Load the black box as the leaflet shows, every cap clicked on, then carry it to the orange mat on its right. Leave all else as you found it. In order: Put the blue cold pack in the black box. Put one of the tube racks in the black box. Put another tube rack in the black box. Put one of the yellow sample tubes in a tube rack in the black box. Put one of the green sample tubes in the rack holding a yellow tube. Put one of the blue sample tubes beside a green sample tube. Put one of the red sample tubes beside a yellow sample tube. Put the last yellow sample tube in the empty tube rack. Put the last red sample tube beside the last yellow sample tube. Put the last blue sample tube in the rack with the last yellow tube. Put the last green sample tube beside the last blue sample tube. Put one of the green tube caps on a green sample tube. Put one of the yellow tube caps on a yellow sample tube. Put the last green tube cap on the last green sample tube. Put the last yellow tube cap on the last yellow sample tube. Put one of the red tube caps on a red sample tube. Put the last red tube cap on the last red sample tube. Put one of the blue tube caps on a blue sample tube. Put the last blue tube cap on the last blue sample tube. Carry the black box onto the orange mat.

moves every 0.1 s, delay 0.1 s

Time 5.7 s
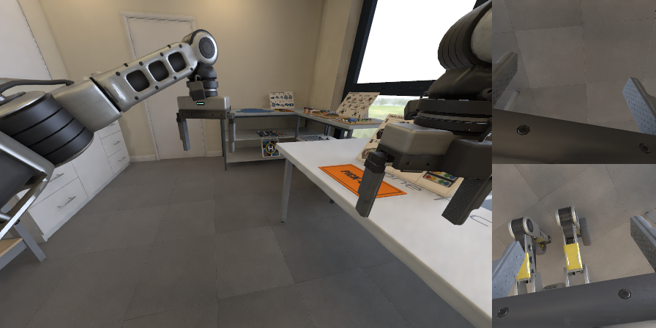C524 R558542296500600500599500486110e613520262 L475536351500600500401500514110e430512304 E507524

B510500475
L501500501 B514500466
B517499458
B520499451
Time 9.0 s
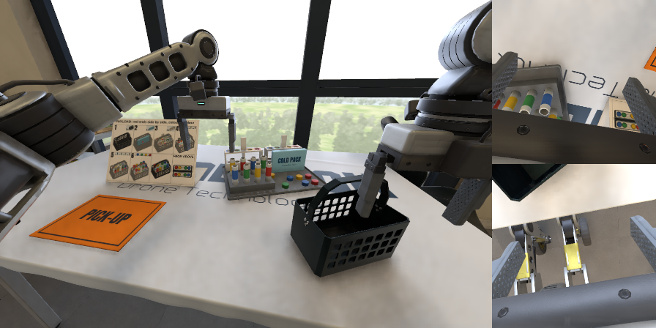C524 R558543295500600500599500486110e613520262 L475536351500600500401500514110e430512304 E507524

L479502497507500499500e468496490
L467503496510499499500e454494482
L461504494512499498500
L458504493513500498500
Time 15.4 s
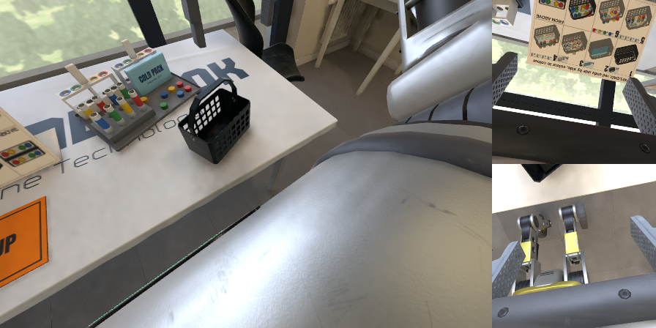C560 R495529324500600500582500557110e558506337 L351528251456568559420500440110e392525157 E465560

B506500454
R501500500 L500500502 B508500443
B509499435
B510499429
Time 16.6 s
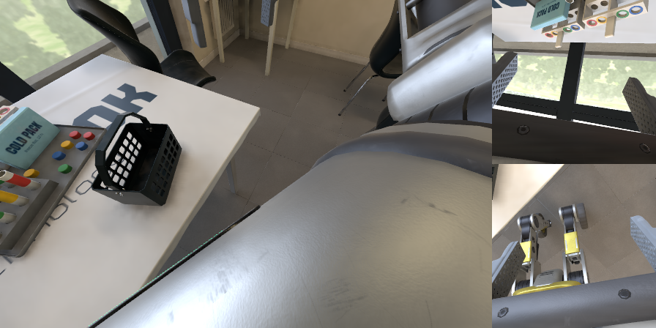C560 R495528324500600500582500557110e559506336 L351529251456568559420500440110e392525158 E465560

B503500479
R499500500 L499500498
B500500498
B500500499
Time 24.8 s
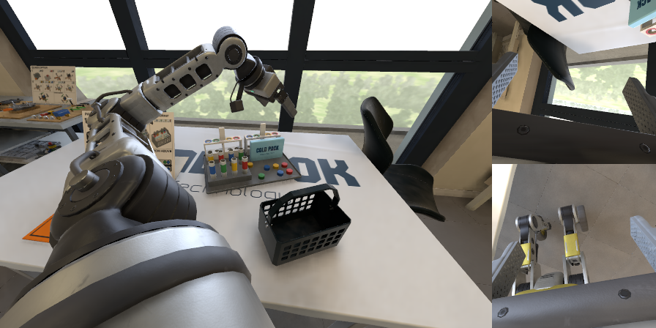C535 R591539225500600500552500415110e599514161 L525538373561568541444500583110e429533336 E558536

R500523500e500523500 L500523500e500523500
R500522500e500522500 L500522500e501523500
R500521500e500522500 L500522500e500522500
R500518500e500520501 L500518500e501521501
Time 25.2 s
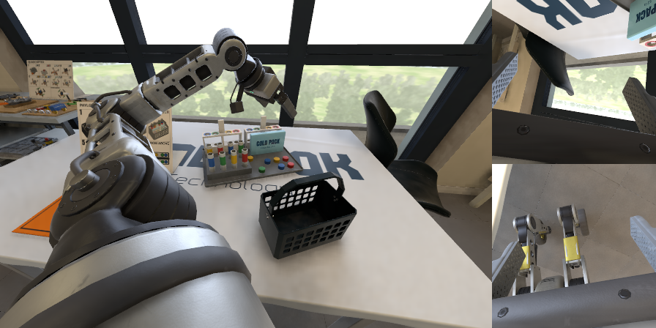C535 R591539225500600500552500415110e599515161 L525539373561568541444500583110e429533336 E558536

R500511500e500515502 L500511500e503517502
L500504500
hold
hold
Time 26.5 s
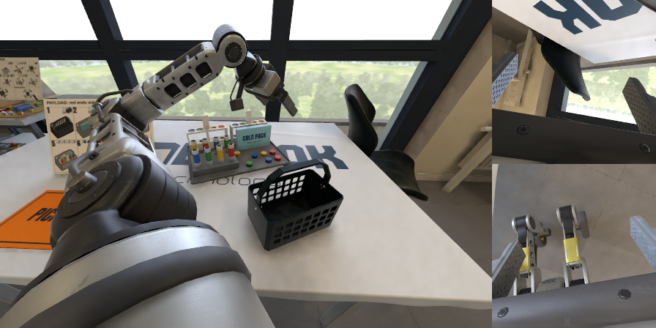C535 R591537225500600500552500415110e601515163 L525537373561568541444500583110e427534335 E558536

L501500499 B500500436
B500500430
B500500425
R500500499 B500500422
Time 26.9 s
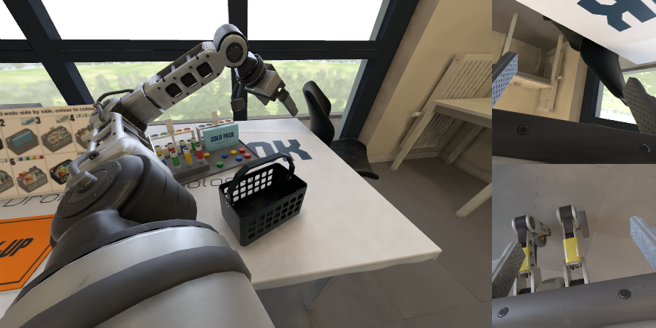C535 R591537225500600500552500415110e601515164 L525537373561568541444500583110e426534335 E558536

L500500500 B500500419
B500500419
B500500420
L500500500 B500500422
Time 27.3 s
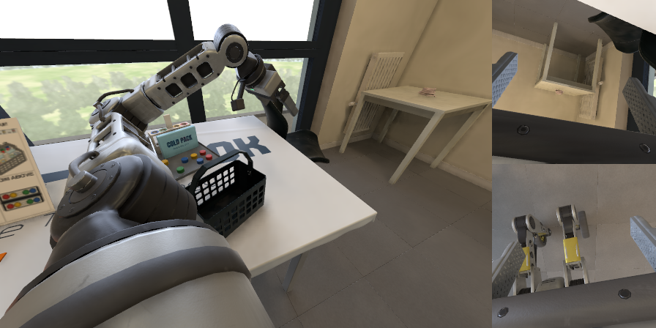C535 R591537225500600500552500415110e601515164 L525537373561568541444500583110e426534335 E558536

B500500425
B500500430
B500500436
L499500500 B500500444
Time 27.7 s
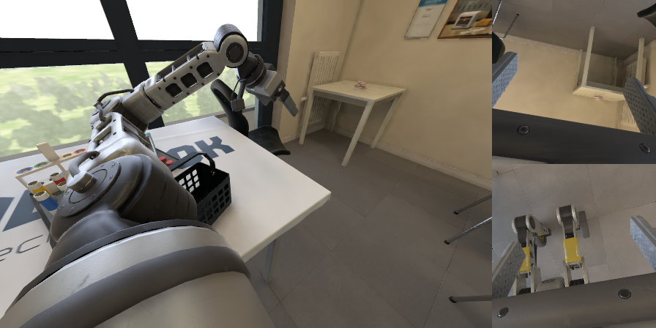C535 R591537225500600500552500415110e601515164 L525537373561568541444500583110e427534335 E558536

B500500452
R500500501 L499500500 B500500461
B500500471
L499500500 B500500482
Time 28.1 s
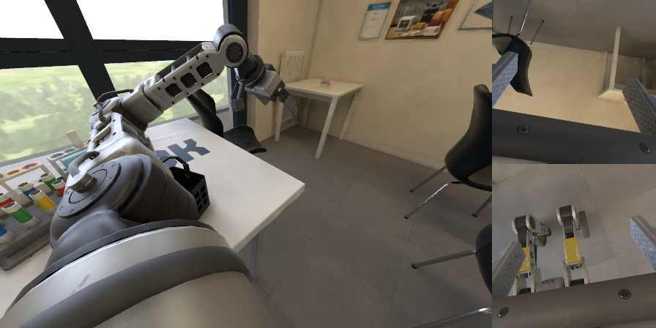C535 R591537225500600500552500415110e600515162 L525537373561568541444500583110e428534336 E558536

B500500492
R500500501 L498500501 B496500500
B487500504
R499500500 B476500507
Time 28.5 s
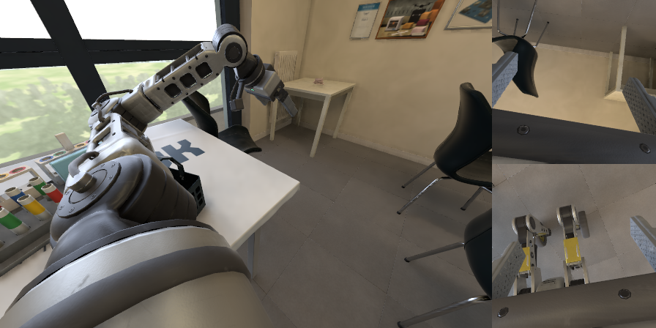C536 R591538225500600500552500415110e600515161 L524538373561568541444500583110e430534337 E558536

B466500510
B458499513
B450499515
B444499517
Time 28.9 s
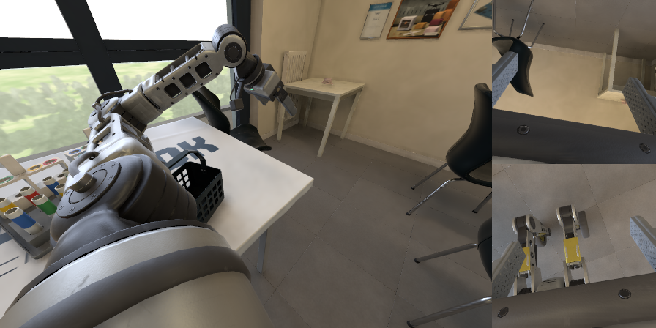C536 R591538225500600500552500415110e601515162 L524538373561568541444500583110e432534338 E558536

B438499518
B434499520
B431499521
B431499521
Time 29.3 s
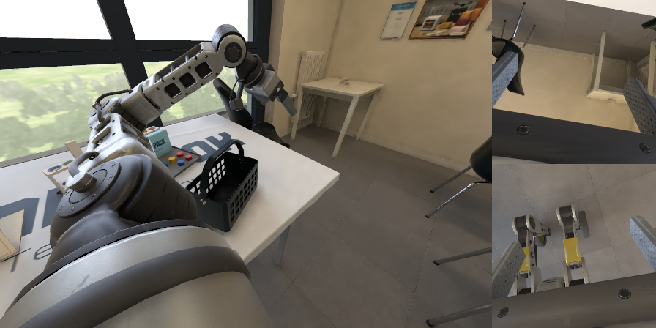C535 R591538225500600500552500415110e602515162 L524537373561568541444500583110e433534339 E558536

B431499520
B433499520
B437498519
L500500500 B442499518
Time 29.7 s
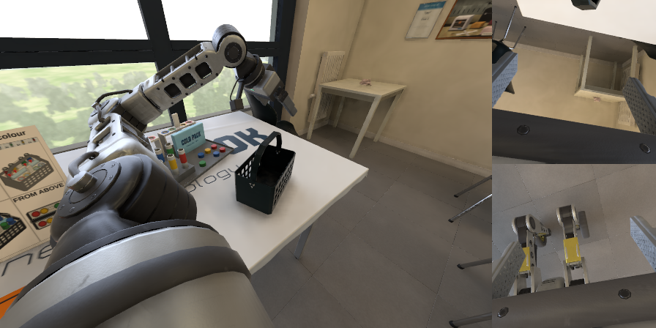C535 R591537225500600500552500415110e602515162 L525537373561568541444500583110e433534339 E558536

B449499516
L501500500 B456499514
B464499511
B473500508
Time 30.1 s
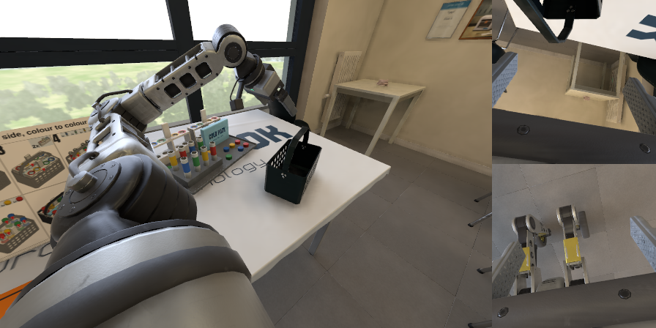C535 R591537225500600500552500415110e601515162 L525537373561568541444500583110e431534338 E558536

B484500505
B493500502
hold
hold
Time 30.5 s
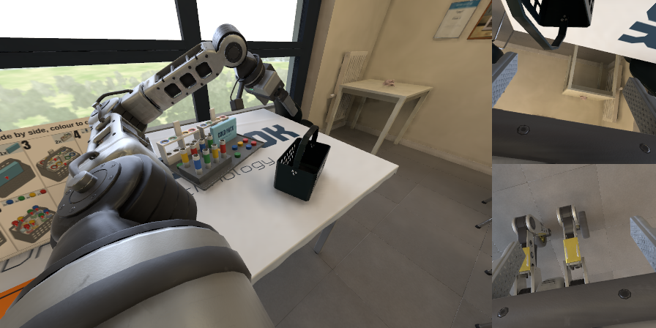C535 R591538225500600500552500415110e600515161 L525537373561568541444500583110e429534337 E558536

hold
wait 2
L501499501501500500500
L502497503502500499500
L504493506505500497500
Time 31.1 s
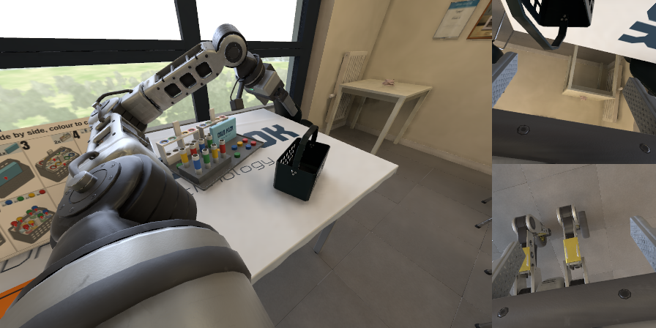C535 R591538225500600500552500415110e600515161 L525537373561568541444499583110e429534337 E558536

L506488509508499495500
L508484512510499494500
L510479514512500493500
L511474515515500491500
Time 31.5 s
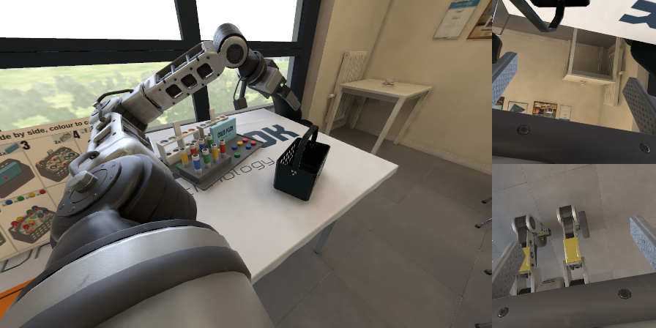C535 R591538225500600500552500415110e600515161 L527532377565559548444494582110e430534337 E558536

L512469514519500490500
L514464512521501489500
L515459509524503489500
L515454504526505489500
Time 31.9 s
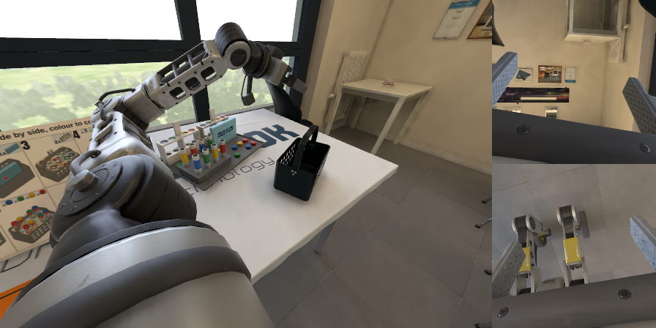C535 R591538225500600500552500415110e600515161 L533520383572535560442481580110e430533337 E558536

L514451497528506489500
L514450489531507489500
L515450480533510490500
L516453470535512492500
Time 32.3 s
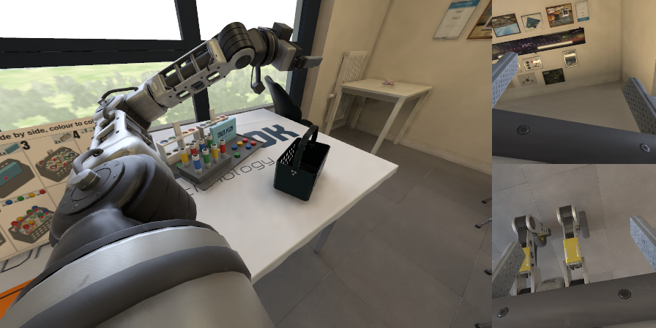C535 R591538225500600500552500415110e599515161 L539499382580497560444459572110e431533338 E558536

L515458460536513494500
L515467450538515496500
L515478443539517499500
L515492438539517503500
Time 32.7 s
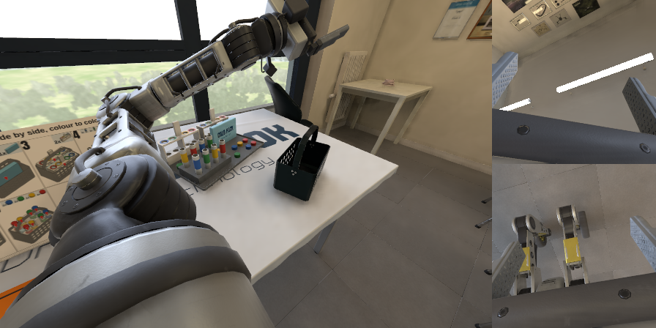C535 R591538225500600500552500415110e599515161 L545481365587464533451430552110e433532339 E558536

L513506436540518506500
L511520436540518509500
L509534442540517512500
L506542450537516515500
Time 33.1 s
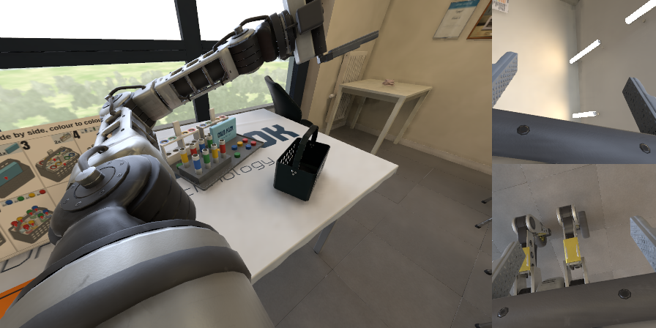C535 R591538225500600500552500415110e599515161 L551483338593465487467407514110e434532340 E558536

L503544462534513517500
L500547475532510519500
L498550487531506520500
L496550500530502521500
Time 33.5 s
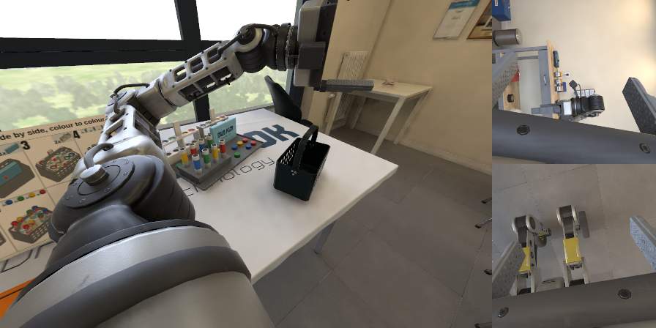C535 R591538225500600500552500415110e600515161 L552502321591502459488406468110e437531341 E558536

L494548512528499522500
L491544522526495522500
L489539530525492521500
L486532536524489520500
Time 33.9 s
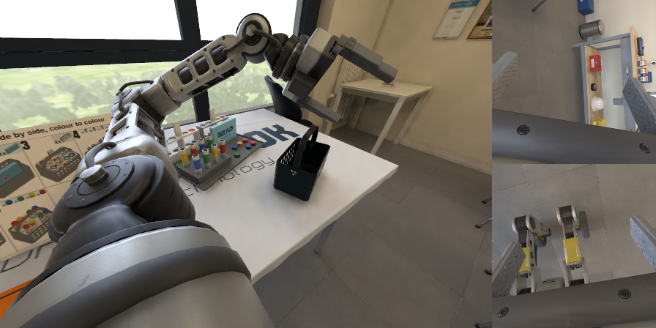C535 R591538225500600500552500415110e599515161 L550522325584546470516427433110e439530342 E558536

L485524540522487518500
L483517540520486516500
L482511540518485514500
L481506538516484512500
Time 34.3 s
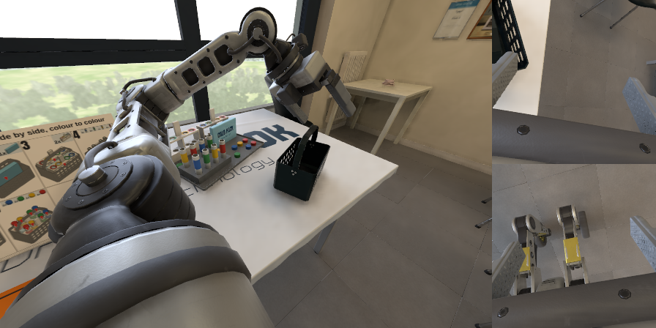C535 R591538225500600500552500415110e599515161 L544533341570571504544460420110e442529343 E558536

L481501534514485510500
L482498530512486509500
L483496526511487507500
L485495522510488505500
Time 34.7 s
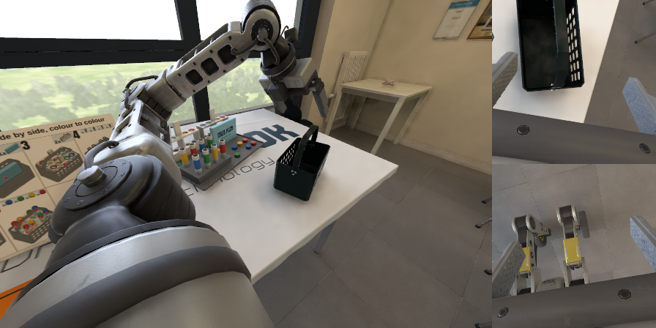C535 R591538225500600500552500415110e600515161 L536535356555577533566485426110e443528344 E558536

L487495517508490504500
L490496513505492503500
L493497509504494502500
L496497505
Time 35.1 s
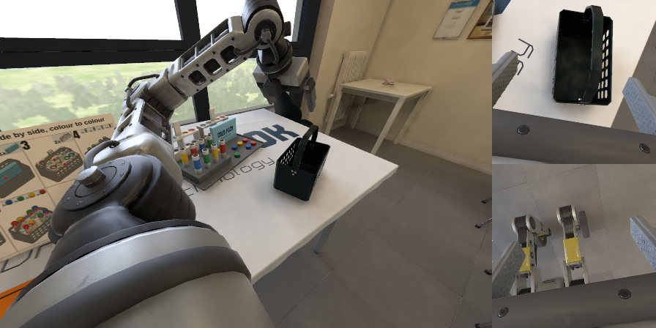C535 R591538225500600500552500415110e599515161 L530533364544575550577498436110e444528344 E558536

hold
hold
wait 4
L501501500
hold
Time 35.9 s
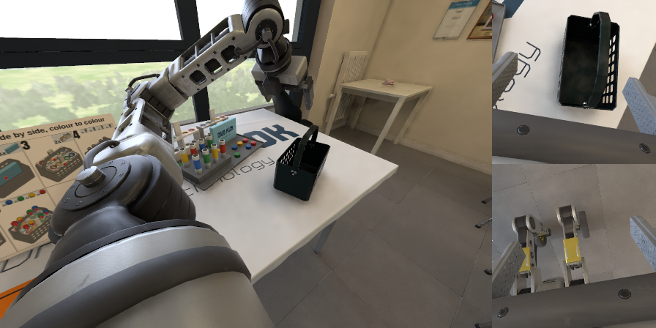C535 R591538225500600500552500415110e599515161 L529532366542574552579500438110e444528344 E558536

hold
hold
L492500506500499500500
L483501512
L474501519501498500500
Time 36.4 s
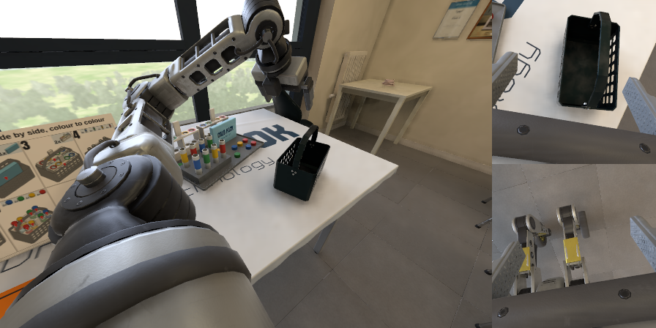C535 R591538225500600500552500415110e599515161 L528532366541574553579500438110e444528344 E558536

L468502524501498500500
L466502526501498500500
L465503526500498499500
Re500500499 L466503526500498499500e479511486
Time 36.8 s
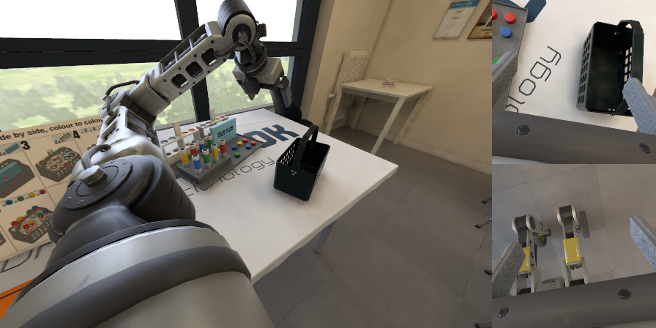C535 R591538225500600500552500415110e600515161 L516533376540574554580500441110e433531339 E558536

L465504527501498500500
L465504526501498500500
L465504524501497500500
L466503525
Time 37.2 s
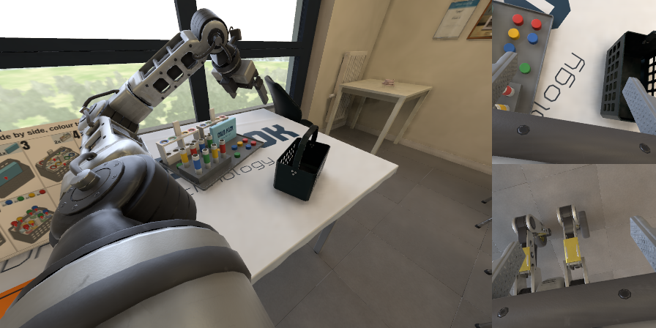C535 R591538225500600500552500415110e599515161 L503534386539573556582500442110e425535333 E558536

L466503527501498500500
L466503526500498500500
L468502524500498500500e495505495
L474502519501498499500
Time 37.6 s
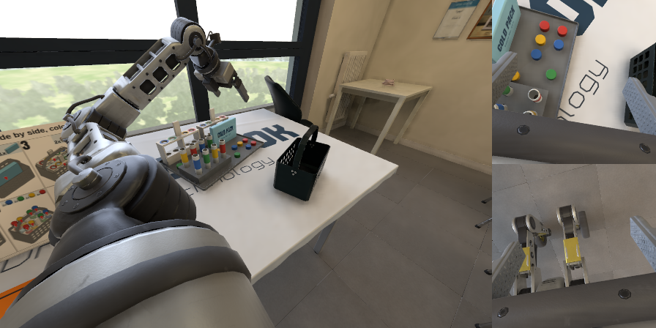C535 R591537225500600500552500415110e599515161 L486536398538573557584500445110e420537329 E558536

L482502514
L491501507
hold
L500500501
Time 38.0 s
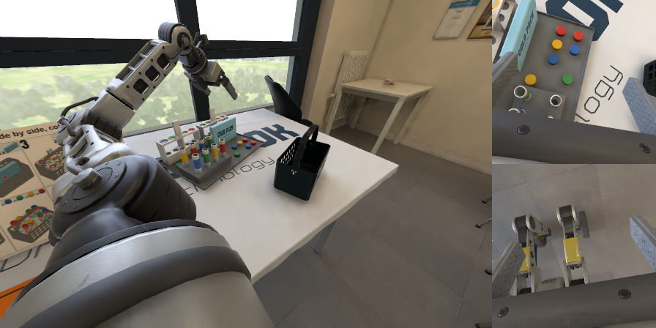C535 R591537225500600500552500415110e599515161 L478536405537572559584500447110e419538328 E558536

hold
L499501501500499500460
L495504505
L490509512500500500500
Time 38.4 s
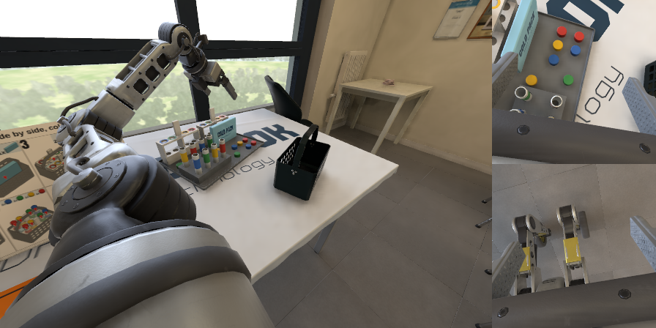C535 R591537225500600500552500415110e599515161 L478536405537572559585500447096e419538328 E558536

L484513519500501500500
L481516524501501500500
L479517526e501503500
L477517526
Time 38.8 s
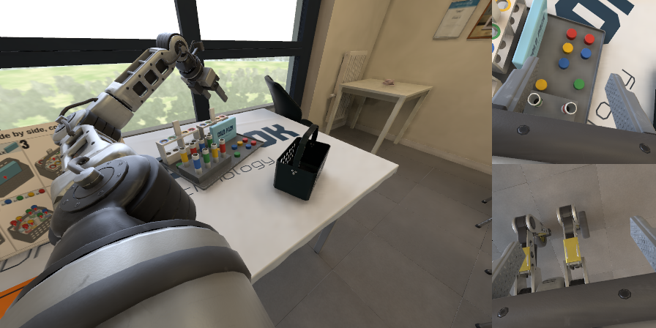C535 R591537225500600500552500415110e599515161 L472541412537572559584500446070e418538327 E558536

L477516526
L478517524501501500500
L483513519
L487509513
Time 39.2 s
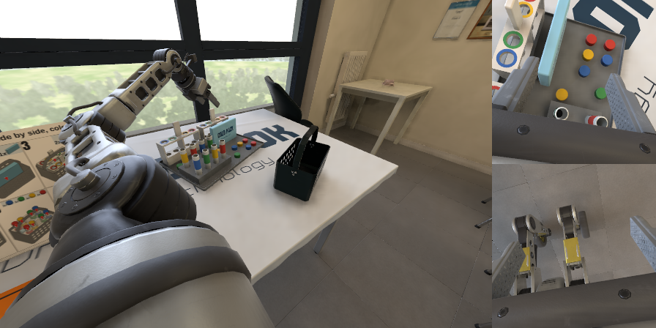C535 R591538225500600500552500415110e599515161 L463549423538571559584500446070e419539328 E558536

L494504507
hold
L500500500
hold
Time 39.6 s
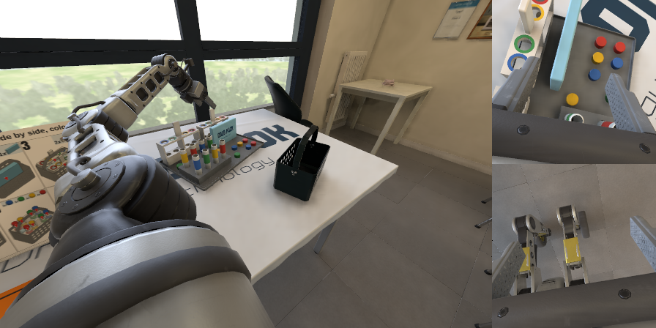C535 R591538225500600500552500415110e599515161 L459552427538571559584500445070e420538329 E558536

hold
hold
L500509503500500499478
L500519506501501499500
L500530509501502499500e501506501
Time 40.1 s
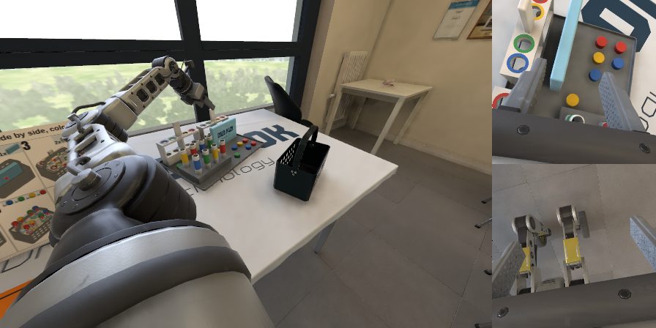C535 R591538225500600500552500415110e599515161 L459554428539570559584500445048e420538329 E558536

L501536511501502499500
L502539513501502499500
L502538512501502500500
L500531509501502500500
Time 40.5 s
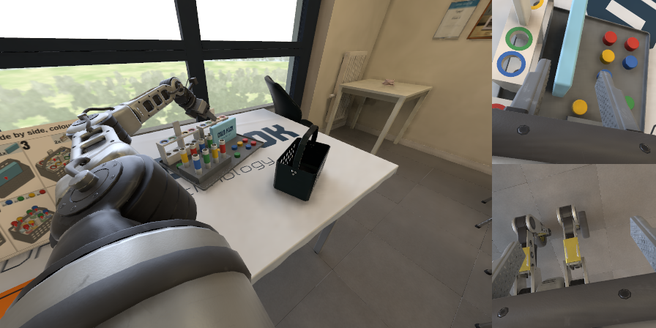C535 R591538225500600500552500415110e599515161 L460569433542569559582500443048e421540330 E558536

L499521505501501499500
L500510502
L500503501
hold
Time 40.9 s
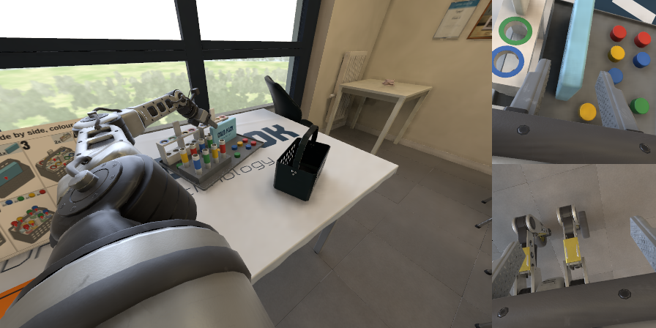C535 R591538225500600500552500415110e599515161 L460577435543568559581500442048e423540331 E558536

hold
L503504503
L506509507
L509513512
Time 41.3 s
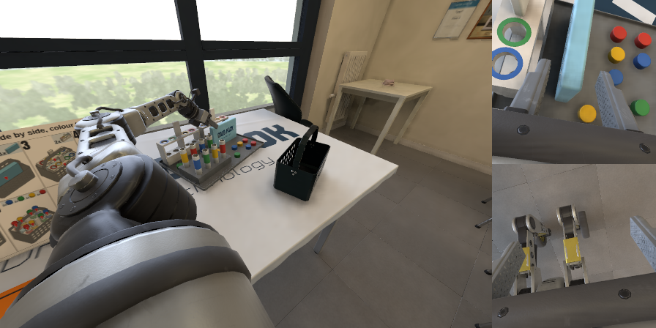C535 R591538225500600500552500415110e600515161 L461578436543568559581500442048e423539332 E558536

L511515514
L509513512
L505509508
L502505504
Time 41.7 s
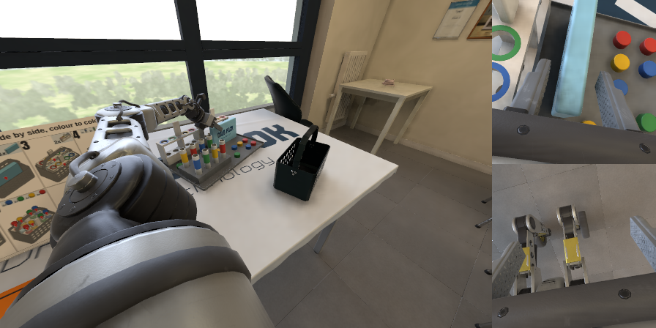C535 R591538225500600500552500415110e599515161 L465584441543568559581500442048e430537337 E558536

hold
hold
hold
L500500500500500500460
L500500500500500500460
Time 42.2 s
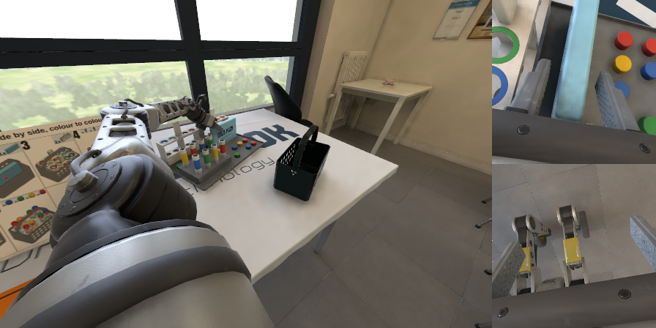C535 R591538225500600500552500415110e599515161 L465585442543568559581500442048e432537338 E558536

L500500500500500500469
hold
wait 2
L499496500
L499492500
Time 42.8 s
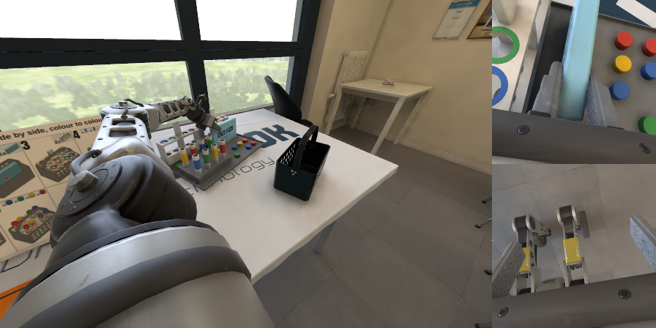C535 R591538225500600500552500415110e599515161 L465585441543568559581500442024e432536338 E558536

L500486500
L501482500
L500483500
L500488500
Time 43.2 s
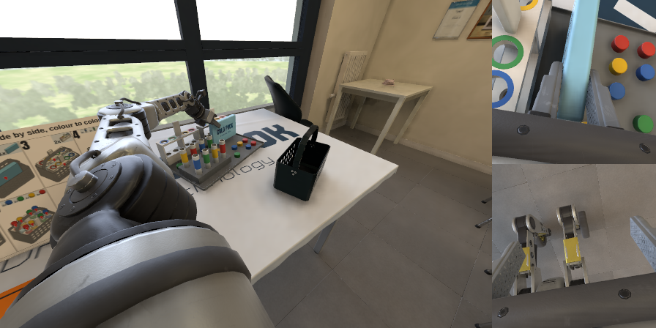C536 R591537225500600500552500415110e599515161 L464579441542569559581500442024e431536338 E558536

L501493500
hold
hold
hold
L502488499
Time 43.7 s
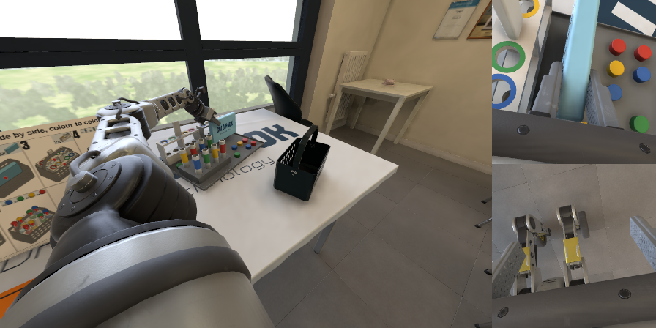C536 R591537225500600500552500415110e599515161 L465577441543569559581500442024e431536338 E558536

L504475497
L506463495502500499500
L508459493
L510462491
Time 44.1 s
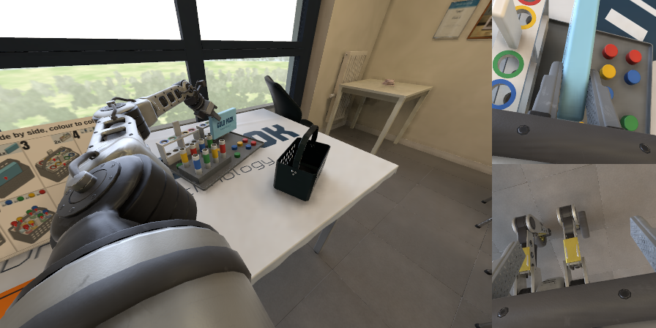C536 R591538225500600500552500415110e599515161 L466569440542569559581500442024e430536337 E558536

L512469489e498503499
L515477486
L519483483
L523487478
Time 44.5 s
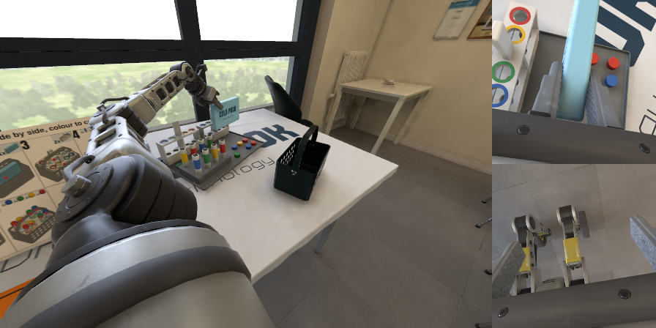C536 R591537225500600500552500415110e599515161 L471556436542568559581500442024e428537336 E558536

L527488473
L529489469e493506494
L530489468
L531491467
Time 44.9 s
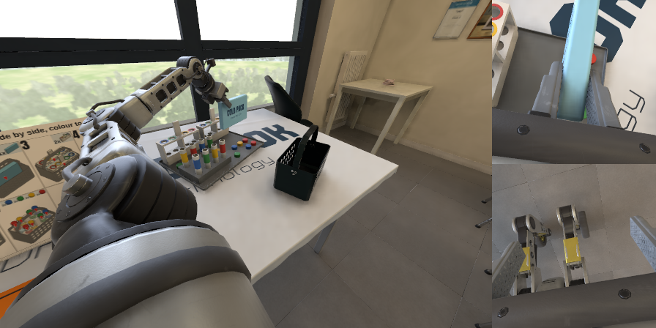C536 R591538225500600500552500415110e599515161 L482551425542568560581500442024e425539333 E558536

L531493467
L531495468
L530496470e502501502
L529497472
